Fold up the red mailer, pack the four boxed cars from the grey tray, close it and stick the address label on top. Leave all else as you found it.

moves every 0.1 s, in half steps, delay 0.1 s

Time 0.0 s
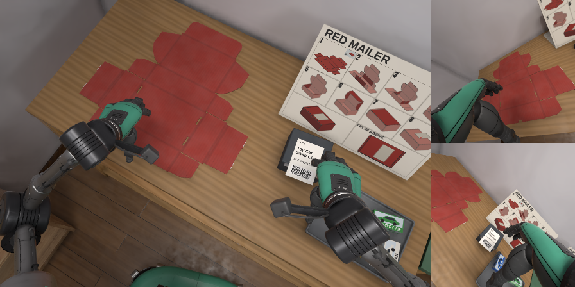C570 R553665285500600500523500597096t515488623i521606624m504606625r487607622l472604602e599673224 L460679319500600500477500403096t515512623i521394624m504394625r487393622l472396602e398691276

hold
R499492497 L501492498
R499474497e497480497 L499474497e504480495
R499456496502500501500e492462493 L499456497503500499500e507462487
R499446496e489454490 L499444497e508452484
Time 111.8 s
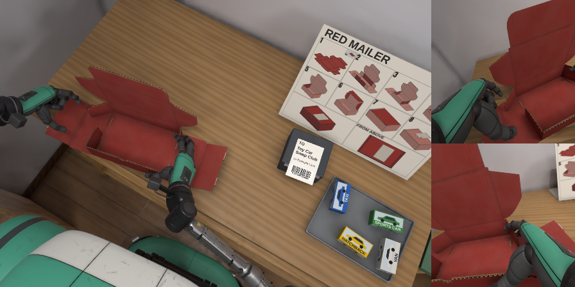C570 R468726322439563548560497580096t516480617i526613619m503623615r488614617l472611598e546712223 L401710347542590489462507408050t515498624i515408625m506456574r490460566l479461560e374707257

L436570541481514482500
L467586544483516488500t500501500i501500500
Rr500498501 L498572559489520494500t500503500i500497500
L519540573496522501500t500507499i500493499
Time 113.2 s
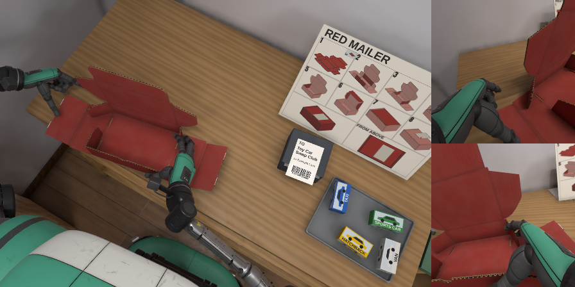C570 R468726322439563548560497580096t516480617i526613619m503623615r488614617l472611598e546712223 L397726366544584469442500418070t515512623i515396624m506456574r490460566l479461560e375697282

Rt500499500
hold
hold
hold
Ri494503498
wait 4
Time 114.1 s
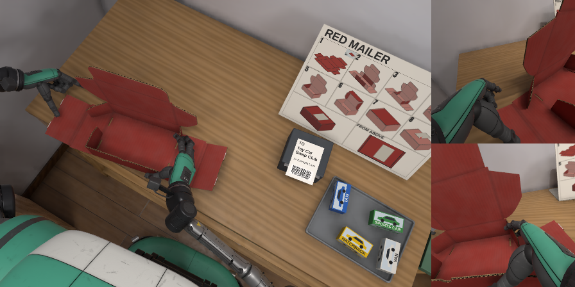C570 R468726321439563548560497580096t516479617i526613619m503623615r488614618l472611598e546712223 L397726366544584469442500418070t515512623i515396624m506456574r490460566l479461560e375697282

hold
hold
Rr501499501
hold
Rr501498501
hold
hold
hold
hold
hold
hold
hold
hold
hold
hold
hold
Rr500499500
hold
Rr500498501
Rr500498501
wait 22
Rt499500500
hold
hold
hold
hold
hold
Rt501500500
hold
hold
hold
Rt500499500
Rr501498501
Rt499500500
hold
hold
hold
Rt501500500
hold
Ri494502499
hold
hold
Rr500499500
Rt499500500
hold
Rr500498501
Rm501494503
Rt500499500
hold
hold
Rt501500500r501499500
hold
hold
Rr500498501
hold
hold
hold
hold
hold
hold
hold
hold
R501512503 L503500499t500497501i500501500
R500514506494496504500 L512502485499504502500t500491501i500506501
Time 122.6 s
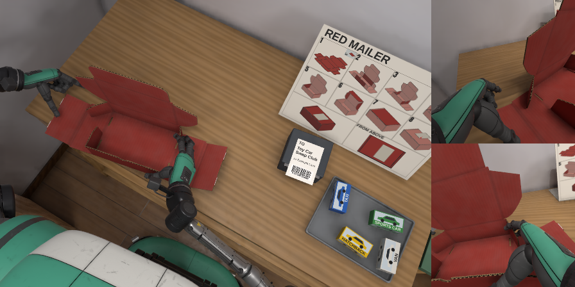C570 R468726322439563548560497580096t516478617i526613619m503623615r488614618l472611598e546712223 L397726366544584469442500418069t515512623i515397625m506456574r490460566l479461560e375698282

R500518511492494504500 L524504468499508502500t500489501i500511501
R500518511492494506500i494503498 L539506450497508501500t500488500i500508499
R500520506492494506500t499500499 L549506441t500489500
Rt499500500 L546504444496490499500t500488500i500506499
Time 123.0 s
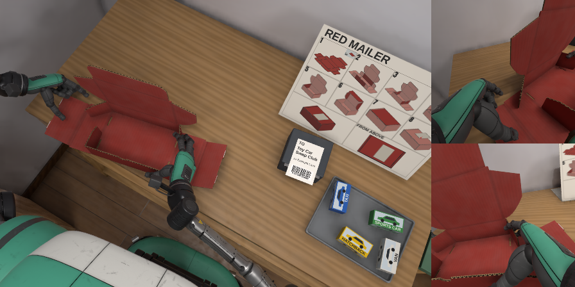C570 R468726323437563546557498582096t516478617i526613619m503623615r488614618l472611598e547712224 L402727358542585467439499421050t515499624i515410626m506456574r490460566l479461560e375702274

L540502455496478499500t500488500i500511500
Rt499502501i495502499m501494502r500499500 L537502462500472500500t500495500i500507500
L537502467504470501500t501484499i501517499m500500497r500500497l500500498
L545500469504472506500t502472495i503528495l501500497
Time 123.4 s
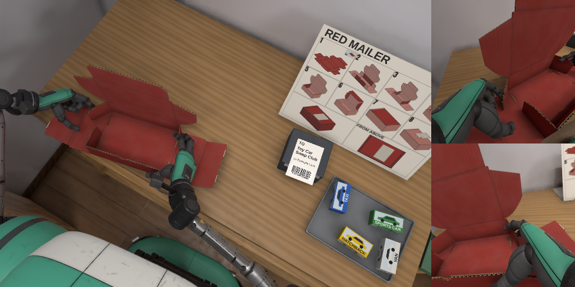C570 R468727323437563545556498583096t515479617i527613619m503624615r488615617l472611598e547712224 L412727348546585476454500411031t515485624i515421625m506456573r490460565l479461559e377709259

Rt501500500 L552500474505476510500t502467492i503532492m500500497r500500497
Rt501499500i494501500 L558502480504488512500t499507501i499493501m500500502r500500502l500500502
L557506484504498512500t498517504i497480505r500500502l500500502
L553508487504500512500t498525504i497468504r500500502
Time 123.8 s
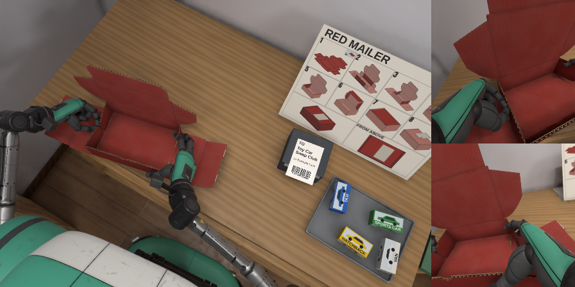C570 R468727323436563545556498583096t516479617i527614619m503624615r488615617l472611598e547712224 L421727344543589483464500407005t516468622i516437623m506456572r490460564l479461558e380712251

Rt499501500i494501499r500499500 L547510487506498513500t500509501i499486501m500500501r500500501l500500501e513508488
L537510492505496510500t501510500i500488499e514508490
Ri494502499 L527510497502498507500t501513500i501488499
Rr499500500 L515508501t501520499i501483498
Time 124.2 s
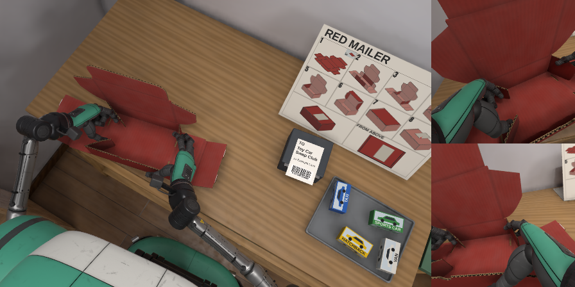C570 R468727323436563545556498583096t515480617i527613619m503624614r488615617l472611598e547712224 L430729341535593487465500406038t515488624i514412625m506456574r490460566l478461560e382713249

L506504502t501524498i502480497
Rt500499500i494501499 L501502503500500500500t501526495i502479495
Rt501499500 Lt501520495
Rr501500500 Lt501511497i501492498
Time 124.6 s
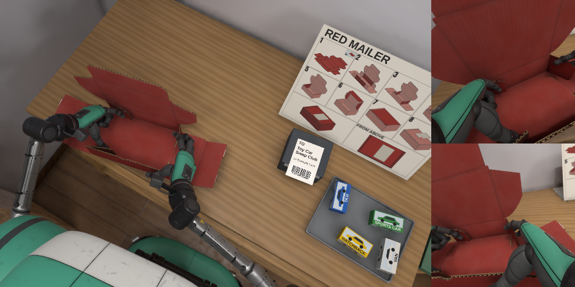C570 R468727323436563545556498583096t515479617i527614618m503624614r487615617l472611598e547712224 L430729341535593487465500406070t516510623i516394623m506456574r490460566l478461560e382713250

R501516504 Li500495498
Lt500509497i500497499
Lt500508497i500497499
Lt499491502i499506502m500500499r500500499l501500499
